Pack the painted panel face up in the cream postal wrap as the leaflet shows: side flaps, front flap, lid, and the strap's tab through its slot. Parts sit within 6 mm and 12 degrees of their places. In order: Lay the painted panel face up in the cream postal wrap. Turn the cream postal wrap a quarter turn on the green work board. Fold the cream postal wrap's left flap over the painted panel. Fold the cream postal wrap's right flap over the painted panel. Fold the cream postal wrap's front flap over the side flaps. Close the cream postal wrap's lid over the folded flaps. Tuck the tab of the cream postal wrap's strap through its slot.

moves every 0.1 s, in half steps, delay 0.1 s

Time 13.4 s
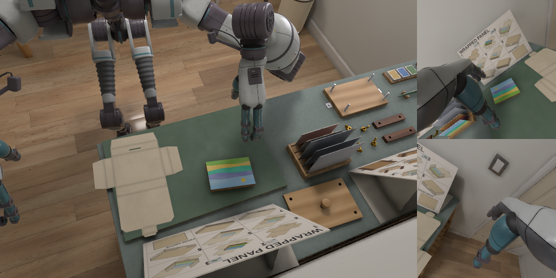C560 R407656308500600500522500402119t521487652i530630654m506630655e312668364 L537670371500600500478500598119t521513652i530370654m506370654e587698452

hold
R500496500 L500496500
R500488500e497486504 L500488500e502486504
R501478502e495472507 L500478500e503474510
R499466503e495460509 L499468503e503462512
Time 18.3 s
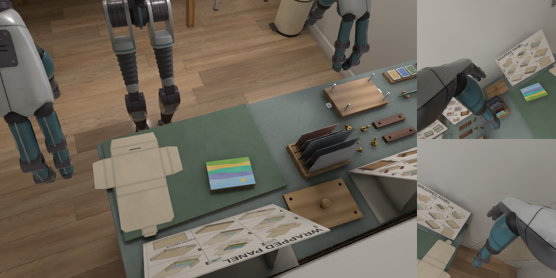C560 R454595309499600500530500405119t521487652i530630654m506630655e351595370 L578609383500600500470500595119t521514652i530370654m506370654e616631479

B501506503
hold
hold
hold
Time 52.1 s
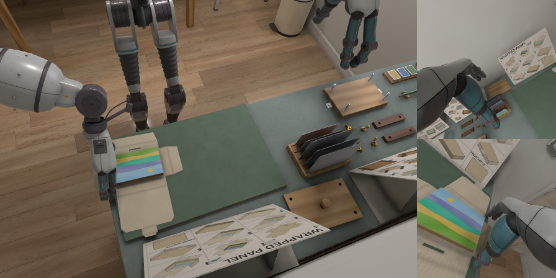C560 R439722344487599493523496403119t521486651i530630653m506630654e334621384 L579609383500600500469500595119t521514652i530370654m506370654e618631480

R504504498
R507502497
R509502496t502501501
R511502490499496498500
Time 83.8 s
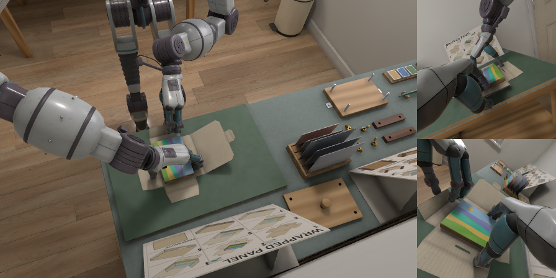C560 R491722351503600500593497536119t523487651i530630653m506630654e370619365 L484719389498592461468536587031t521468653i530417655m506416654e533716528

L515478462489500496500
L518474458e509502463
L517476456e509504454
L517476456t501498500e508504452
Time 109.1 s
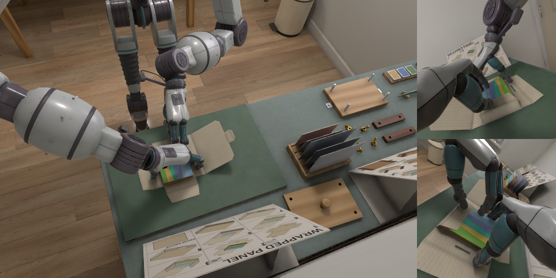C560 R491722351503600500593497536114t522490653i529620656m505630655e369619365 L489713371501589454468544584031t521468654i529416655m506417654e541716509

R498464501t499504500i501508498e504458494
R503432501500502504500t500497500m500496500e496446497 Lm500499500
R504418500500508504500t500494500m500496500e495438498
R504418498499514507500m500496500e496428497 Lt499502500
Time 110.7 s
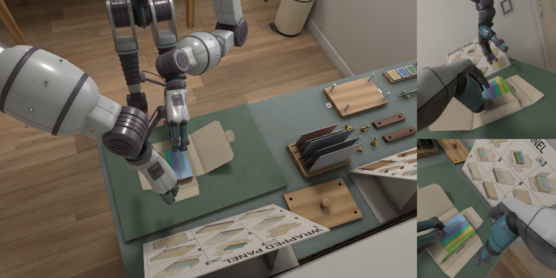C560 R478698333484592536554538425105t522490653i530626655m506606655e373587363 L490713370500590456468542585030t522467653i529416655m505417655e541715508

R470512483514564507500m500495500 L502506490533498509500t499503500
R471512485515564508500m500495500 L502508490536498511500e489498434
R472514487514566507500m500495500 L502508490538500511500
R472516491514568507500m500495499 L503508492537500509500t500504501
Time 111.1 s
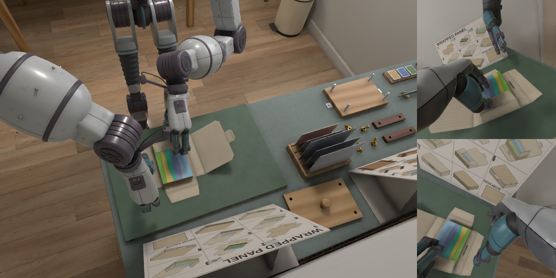C560 R473699330501587550512549414102t522490653i530626655m506600655e371587364 L490714369493598479465517592030t521467653i529416655m505417655e539715495

R470524501512568503500m500495499e484508503 L501510493535500508500
R471528509511568499500m500495500e477506507 L501508493531500505500
R471532518511568495500m500496500e463522511 L500510496524500504500t500505501e496490455
R473532522510566493500m500496500e450542515 L499512498518500505500e510490469
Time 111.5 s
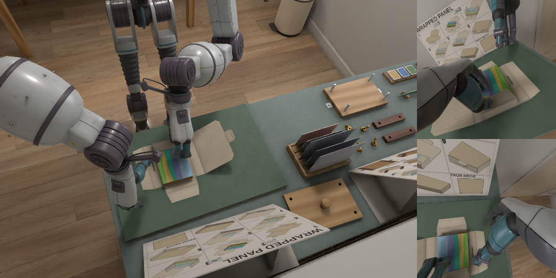C560 R468704331528582550470557423099t522490653i530626655m506594654e366590365 L490716368488599501465495594031t521468654i529416655m505417654e536713483

R472536525508566494500m500495500 L500514500511500504500e513494485
R474536525508566494500 L499516503m500499501
R476532525508566494500m500496500 L499516503t500502500
R475534523508564494500m500495500 Lt500501500
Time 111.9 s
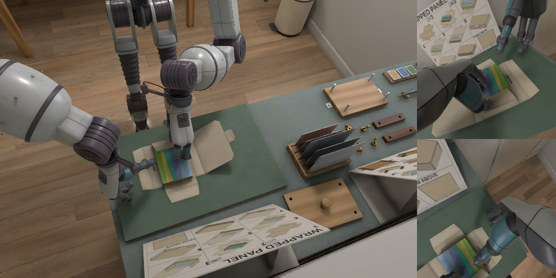C560 R463712336553577535441563449097t522490653i530626655m506589654e356597369 L490716368487599505465491593032t521470654i529416655m506418653e538712480

R479530521508556494500 L499516503i501500500m500497502
R482534522509544496500m500496500e482516509
R488534521510526497500m500496500 Lt500500499m500496502
R493530519513512498500m500496500
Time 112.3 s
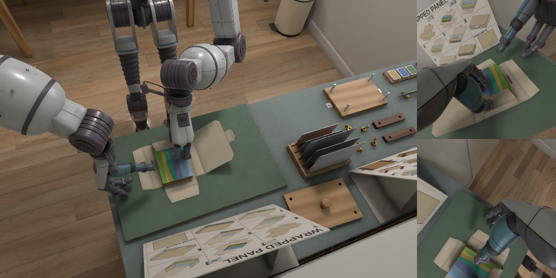C560 R461713337564576515431565468089t522490653i539617657m506583654e352598371 L490716369487599505465491593032t521470653i530417654m506418653e538712480

Rm500496500 Lm500496503
R496528515m500495500 Lt500499500
Lm500495504
Rm500495500
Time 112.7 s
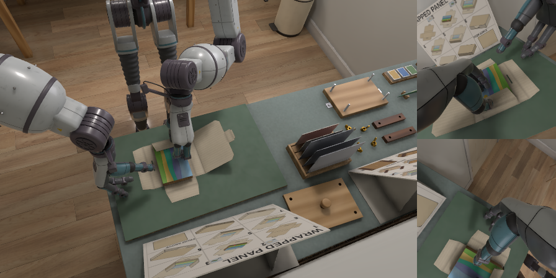C560 R461713337563576514430564468086t522490653i539615658m506578654e352598371 L490716369488599505465491593031t522469653i530416654m506418653e538712480

Rm500495500 Li499500500
Rm500495500 Lm500494504
Rm500495500
Rm500495500 Lm499494504
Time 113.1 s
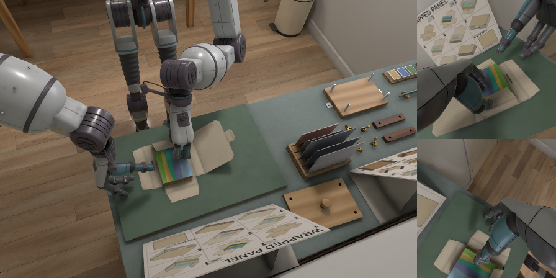C560 R461713337563576514430564468083t522490653i539616658m506572654e352598371 L490716369488599505465491593031t522468653i529416654m506418653e538712480

Rm500495500 Lt499500501m499493505
Rm500495500
Rt500507501i490509497m500499499
Rt500519503i491501500m500497498 Lm499492504
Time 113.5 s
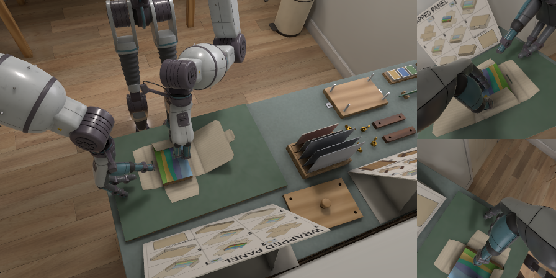C560 R461713337563576514430564468079t522491653i539615658m506566654e352598371 L490716369488599505465491593031t521468654i529416654m506418654e538712480

Rt500530503i491494501m501494497
Rt501530501i491491500m501492496 Lt499500500
Ri492494500 Lm500491504
Rt501511499i495497499m500496499
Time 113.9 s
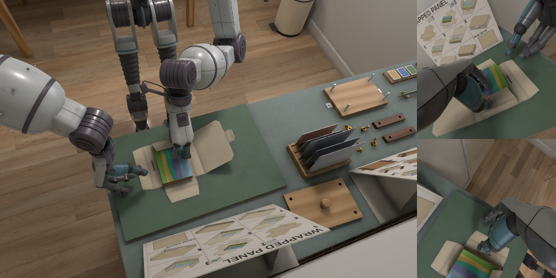C560 R459715339563576516429565471035t522524655i532600659m507559650e352599371 L490716369488599505465491593030t521468654i529416654m505417654e538712480

Rt500512496i498491497m500496500
Rt515518496i499504498m499503503 Lm500491504
Rt543532489i501532493m498532512 Lm500490504
Rt559550474i505562481m498585508
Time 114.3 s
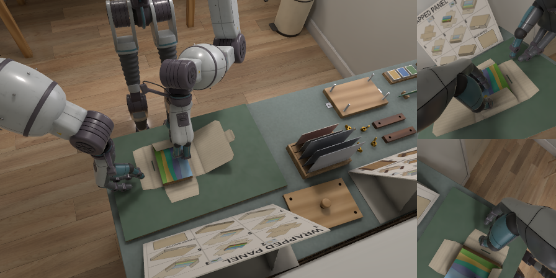C560 R461715339564574518430567474018t541544651i530600656m506565655e352600371 L490716369488599505465491593031t521468654i529416654m506417654e538712480

Rt546564456i507574467m500614481 Lt500501499
Rt509568446i507563471m502590469
Rt488547462m502572469
Rt489523479i504527482 Lm499493503
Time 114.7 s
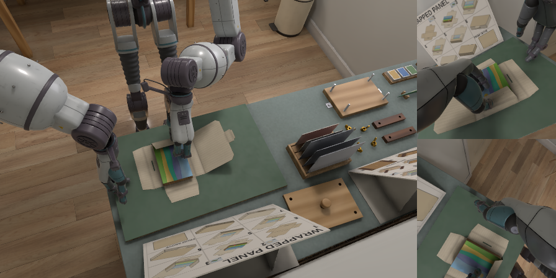C560 R464710340565574517430567473000t581620596i534647644m506625661e353598370 L491715370487599504465491593033t521469653i529416654m507414655e538712480

Rt495504498i499512494m501544482 Lm498494503
Rt499484511i494481510m500506497
Rt488466518i492446516m501456482
Rt473450513i492422507m503434448 Lt501499501m499494503
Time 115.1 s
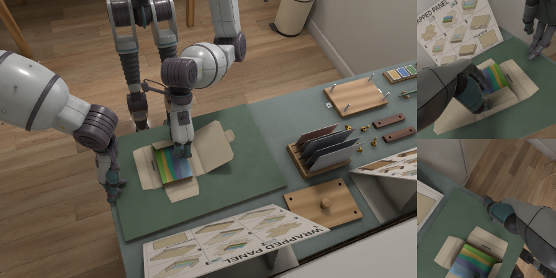C560 R459712338561578516427562473000t571612604i532627654m505615658e353597370 L490716369488599505465491593033t521469653i529416654m505416655e538712480

Rt460447497i494438502m503439440
Rt470461494i501462495
Rt484481494i501488497 Lm501491504
Rt491494495i501495499m500498492 Lt501497499m501489504
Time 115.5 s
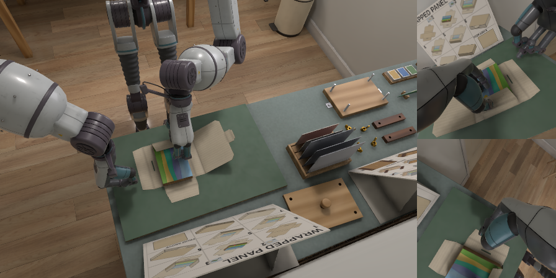C560 R460716339564575518430566474000t535555606i526564655m508555599e352600370 L490716369488599505465491593032t521470654i529416654m505418654e538712479

Rt497499497m500500494 Lt501497499
Rt498499498
Rt498499498 Lm501490504
R502520499t498500498i500498499 L497520499
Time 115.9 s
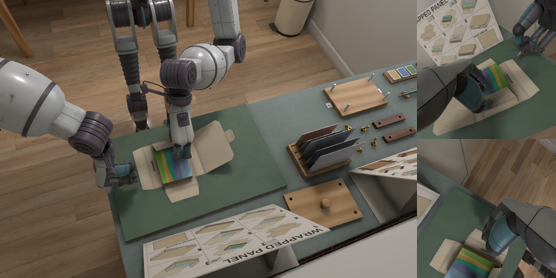C560 R460716339565574518430567474000t532554603i526561654m508555593e352600371 L490716369488599505465491593031t522468653i529416654m506417654e538712480

R503538501t498500497 L497522499
R504546503t499501497i500499500 L497526499
R503536501i500501501 L497528499t500498500m500489504
R504524500i500499500
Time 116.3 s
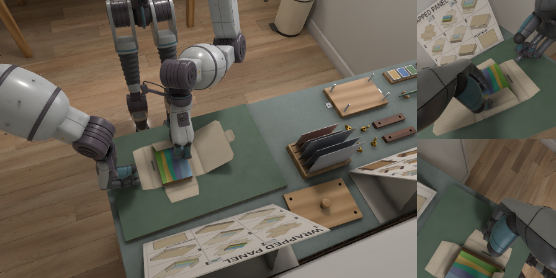C560 R461722340565574519431567474000t530555600i526560654m508555593e354604370 L490716369488599505465491593031t522468653i529416654m506418653e538712480

R507512501i500499500 Lm500488505
R512508503 Li501500500m500487505
R515508504i500502501 L497526499m500487506
R515506504
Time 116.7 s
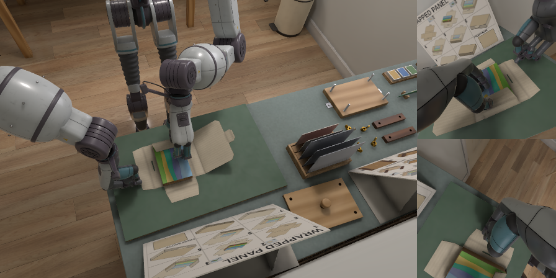C560 R462723340565574518430567474000t530554600i526559653m508555593e355604369 L490716369489599505465491593030t522468653i530417654m506418653e538712480

R517506503e516498492
R518502505 Lm500486506
R520498504 Lt500499500
R520494504i500498499
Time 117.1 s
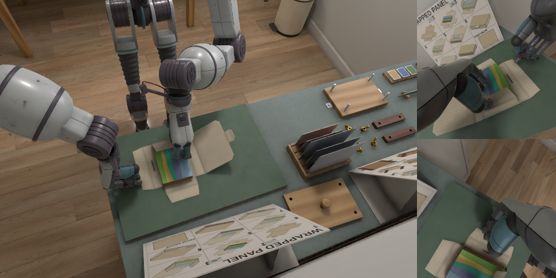C560 R463721340564575518430566474000t530555600i526564655m508555593e356603369 L490716369489599505465491593030t521468653i530417654m506418653e538712480

R519492507502500499500i500497499 Lm500485507
R519490507i500496499
R519490507i500492498 Li499499501m500484507
R519490507i501489497
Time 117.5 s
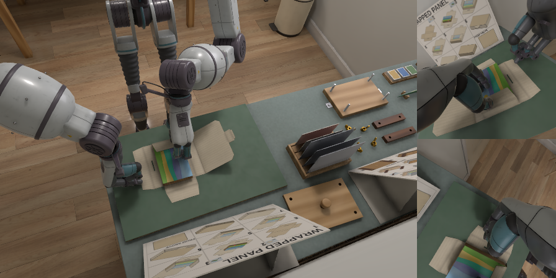C560 R464719341564575517430566474000t530555600i524573657m508555593e356602369 L490716369489599505465491593030t521468653i530416655m506419654e538712480

R520488508i501486496 Lm500482507
R517484507i502483496
R509478505i503480495 Li500500499m501482506
R503472492503494496500i503480494e491484504 Lm501481506
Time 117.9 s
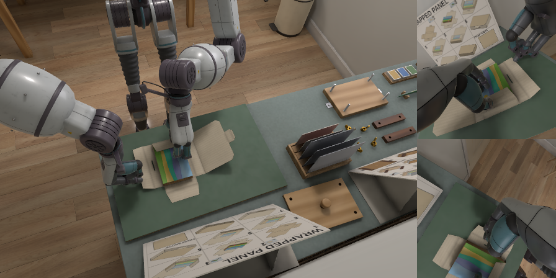C560 R465715341564575517429566474000t530555600i524568656m508555593e355600369 L490716369489599505465492593030t521468653i529416655m506418654e538712480

R499470470503486496500i503483494e495482503
R504478452502470499500 Lm501481506
R513492449502452499500i499502501
R524500453502440499500i499506502 Lt500501499m500481506
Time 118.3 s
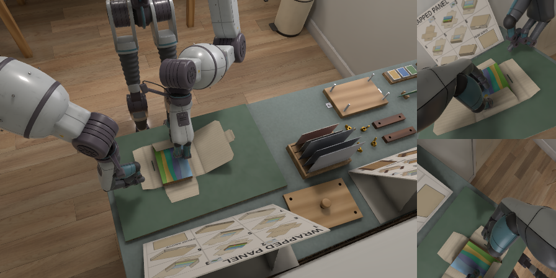C560 R466710334559574531437567460000t530555600i527554652m508555593e357598368 L490716369489599505465492593030t522467653i530416654m506417654e538712480

R527504454500436500500i499505502e548510479
R532504456500434500500e558510477 Lt499501500
R537504458500432500500e565516478 Lm500480506
R548506466500432500500e574520478 L499528498
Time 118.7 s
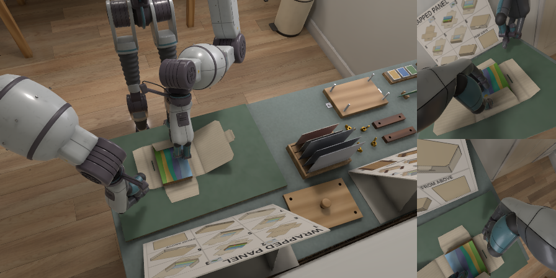C560 R471710327538574556463567436000t530555600i526560654m508555593e369601364 L490716369489599505465492593030t522467653i530416654m506417654e538712480

R559508474497432499500e583520478
R566514484500432500500e588524480 Lt500501500m500479506
R568510485500434500500e592524483
R567514488500436500500e591524487
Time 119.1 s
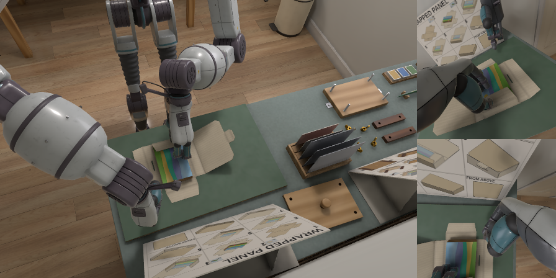C560 R483711324506574567498567426000t530555600i526560654m508555593e388606359 L490716369489599505465492593030t521467653i530416654m506417654e538712480

R565512487497438499500e591522492 Lt500502501m499479507
R551522491497450499500 Lm499478507
R531538492500470500500
R513540494500488500500 Lt500501500
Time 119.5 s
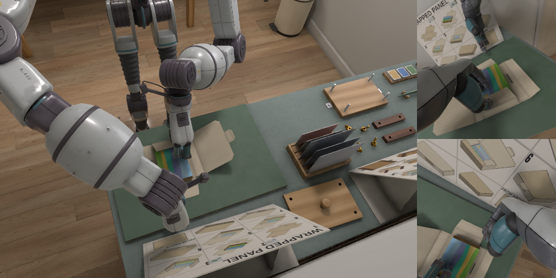C560 R493715322483574565524567430000t530555600i526560654m508555593e404612359 L490716369489599505465492593031t521468653i530416654m506417654e538712480

R505524496500496500500
Lm500477507
R501502497
hold
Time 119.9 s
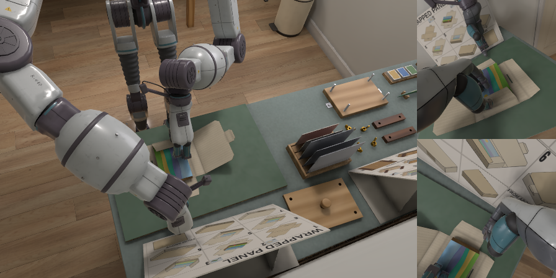C560 R493717322481574564526567430000t530555600i526560654m508555593e405614359 L490716369489599505465492593032t521469653i530416654m506417654e538712480

hold
R500506496
R501508493
R501508493
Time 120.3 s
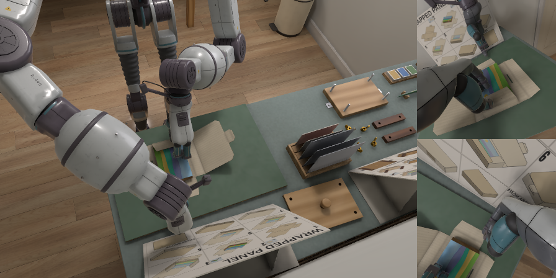C560 R493718321482574564526567430000t530555600i526560654m508555593e405614359 L490716369489599505465492593032t521469653i530416654m506417654e538712480

Lm500476506
Lt500500501
Lt500499500
hold
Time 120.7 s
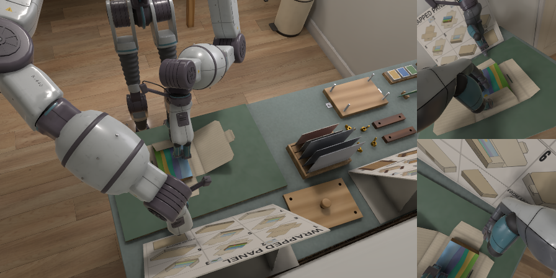C560 R493718321482574564526567430000t530555600i526560654m508555593e406614359 L490716369489599505465492593031t521468654i530416654m506416654e538712480

Lm500476507
R502512495
R502524495
R501530497 Lt500501500
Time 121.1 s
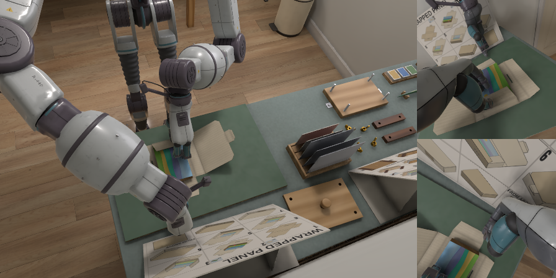C560 R493720321482574564526567430000t530555600i526560654m508555593e406615359 L490716369489599505465492593031t521468653i530416654m506416654e538712480

R501528497
R501518497
hold
hold
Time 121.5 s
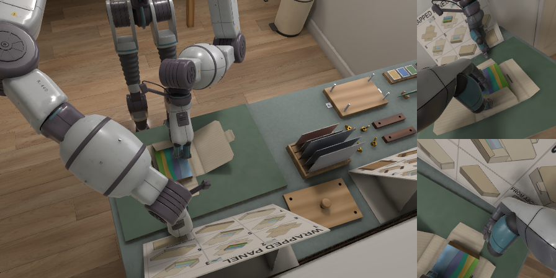C560 R493723321482574564526567430000t530555600i526559653m508555593e407617359 L490716369489599505465492593032t521468653i530416654m506416654e538712480

R499508503
R495508509i500501500e493492499 Lm499476506
R494508512
R494508512i500502501
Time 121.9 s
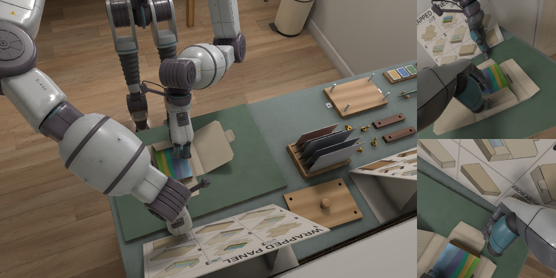C560 R493723323482575564526567430000t530554600i526559653m508555593e406616359 L490716369489599505465492593032t521468653i530416654m506416654e538712480

R494508512i499503501
R495508513i499501500
R493508514 Lt501500500
R493508512i500498499 Lm500475507
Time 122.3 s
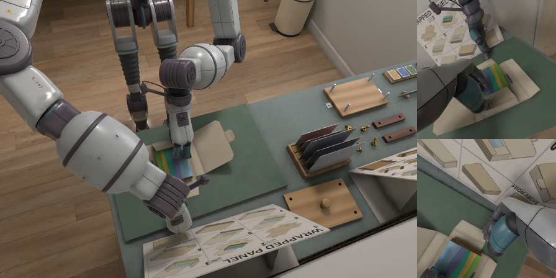C560 R492721323482575564526566429000t530555600i525564655m508555593e404615359 L490716369489599505465491593032t521469653i530416654m506417654e538712480

R494508512i501494498 Lt501499500
R494508512i501491497
R494508510i502490497
hold
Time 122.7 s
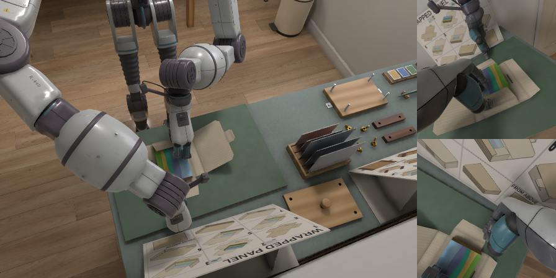C560 R492721324482575563526566429000t530555600i525566656m508555593e403615359 L490716369489599505465491593032t521469653i530416654m506417654e538712480

hold
hold
R495504509i501491497
R496500511 Lt501498500
R496496511
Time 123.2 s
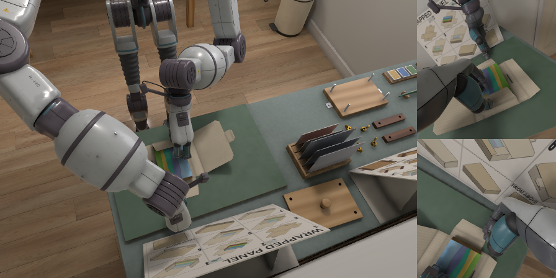C560 R492721324482575564526566429000t530555600i525568656m508555593e403614359 L490716369489599505465491593032t521469653i530416654m506417654e538712480

R494496512
R494496512i502486496
R493496514i502485495
R494496516i502484495
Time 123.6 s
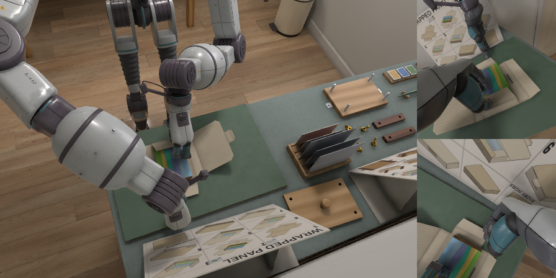C560 R492718325482575563526566429000t530555600i525569656m508555593e401612359 L490716369489599505465491593031t521468653i530416654m506417654e538712480

R494496516i502484495
R498494510i503485494
R503492501i502489495
R504494494i501495498
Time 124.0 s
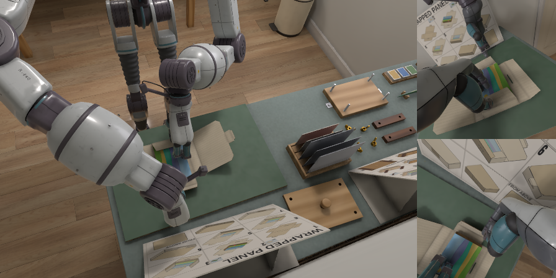C560 R491715327482575564526566430000t530554600i527553651m508555593e400611359 L490716369489599505465492593031t521468653i530416654m506416654e538712480

Ri499503501
R500504496i499505502
hold
R497504495500504500500e497492499
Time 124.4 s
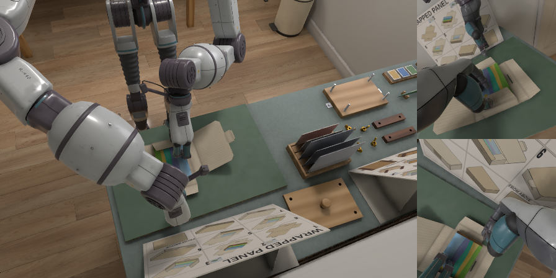C560 R491714326482574564526567430000t530555600i527556652m508555593e400611359 L490716369489599505465492593031t521468653i530416654m506416654e538712480

R480504496500520500500e473488500
R462500498502538499500e444484503 Lt501500499
R444496498502554499500e421482507
R433494499500564500500e410478512
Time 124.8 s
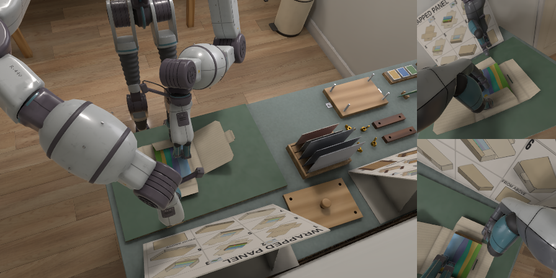C560 R486713326494574566512567426000t530555600i526557652m508555593e390607359 L490716369488599505465492593031t522468653i530416654m506416654e538712480

R430498502500570500500e406478516
R432498506502570499500e407478520
R436504519502572499500e411482523 Lt500500501
R442508532503572501500e415484525
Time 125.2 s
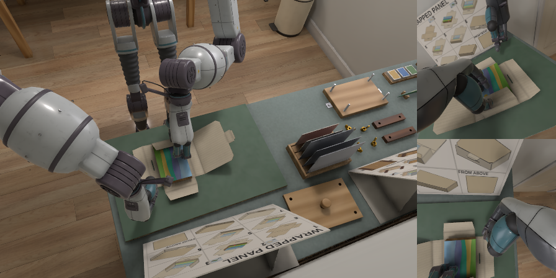C560 R473712328528575561475567430000t530555600i526557652m508555593e370602363 L490716369489599505465492593031t522468652i530416654m506416654e538712480

R449514546503572501500e423486528
R453518556503570501500e431490528 Lm499476507
R457520558500568500500e438494527
R460524559501566502500e445502524
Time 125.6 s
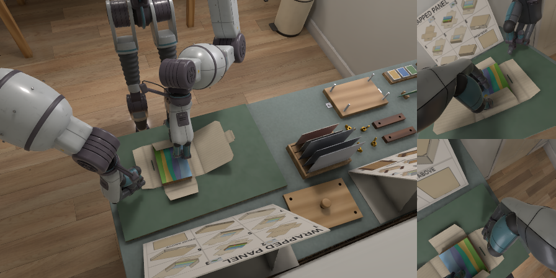C560 R463714338555574538443567452000t530555600i526557652m508555593e354600369 L490716369489599505465492593031t522468653i530416654m506416654e538712480

R471530545503552501500
R482536528503536501500e476530514
R495542513503518501500e486544509 Lm500477506
R499540503
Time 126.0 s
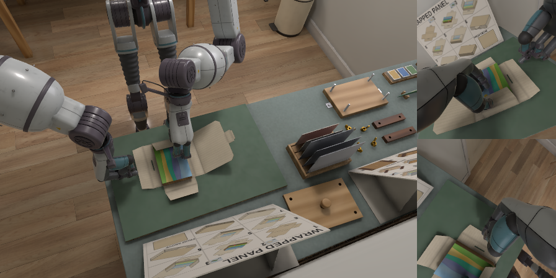C560 R458720346565574518430567474000t530555600i526557652m508555593e348605373 L490716369489599505465492593031t522468653i530416654m506416655e538712480

R502530499
R504510494500500500500
hold
R503508496 Lt499501500
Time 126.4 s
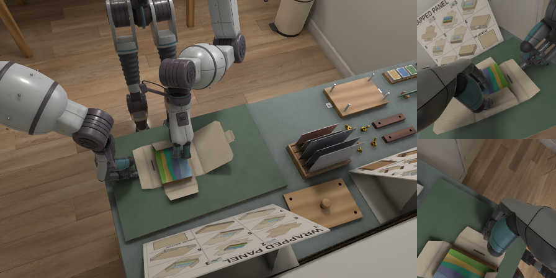C560 R458723347564575517429566475000t530555600i526557652m509554592e349608372 L490716369489599504465492593031t522468653i530416654m506416655e538712480

Rm500500501
hold
hold
Rm500501501
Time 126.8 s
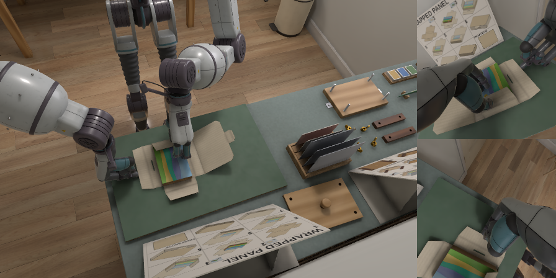C560 R458723347564575518429566475000t530555600i526556652m509554593e349608372 L490716369489599504465492593032t521468653i530416654m506416654e538712480

Ri500501501
R509504500498500501500 Lm500478506
R515500504497500504500
R518500505499500503500i499502501
R520502504501500502500i499503501
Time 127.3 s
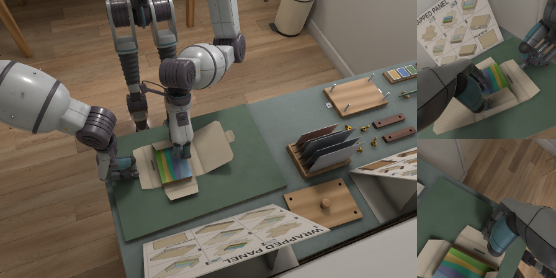C560 R459723347562577516428564474000t530555600i526558653m509555594e350607371 L490716369489599505465492593032t521468653i530416654m506416654e538712480

R520506506i499503501m500500499
R520506506
R520506506
R519506507i500498499
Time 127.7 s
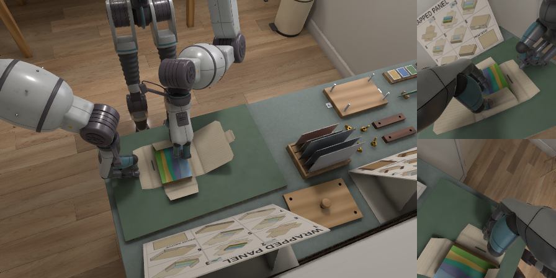C560 R460722347562577515427563474000t530555600i525563655m509555593e351607371 L490716369489599505464492593032t521468653i530416654m506416654e538712480

R519504507
R517504507 Lt501500500
R519500507i501491497
R519498507i502488496
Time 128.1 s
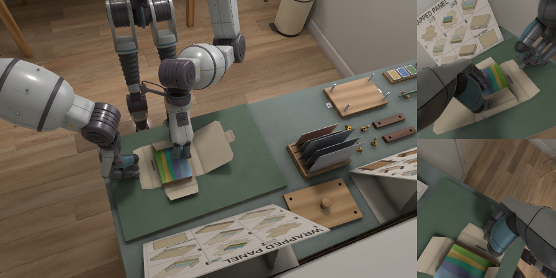C560 R460721348562577515427563474000t530555600i525567656m509555593e352606371 L490716369489599505464492593032t521469653i530416654m506416654e538712480

R519494507
R519492507
R521490508i502484495
R523492507i503483494 Lt501499500
